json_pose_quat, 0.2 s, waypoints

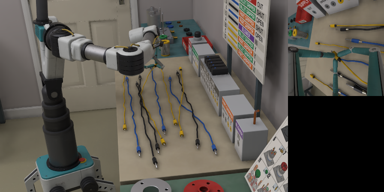R 552 -114 60, 49 39 -78, -54 -56 -62, 12, tips 0 -11 165, 12 5 165, -12 5 165. Base. Camera -251 -1905 877, 33 83 -45, 91 -40 -6
{"arm": {"position": [0.552, -0.114, 0.060], "rotation": [0.292, -0.868, 0.367, -0.160], "gripper": 0.012, "thumb": [0.000, -0.011, 0.165], "index": [0.012, 0.005, 0.165], "middle": [-0.012, 0.005, 0.165]}, "base": [0.000, 0.000, 0.000]}

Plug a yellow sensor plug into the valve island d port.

{"arm": {"position": [0.556, -0.191, 0.063], "rotation": [0.277, -0.833, 0.438, -0.195], "gripper": 0.000, "thumb": [0.000, -0.010, 0.165], "index": [0.002, 0.004, 0.160], "middle": [-0.001, 0.003, 0.160]}}
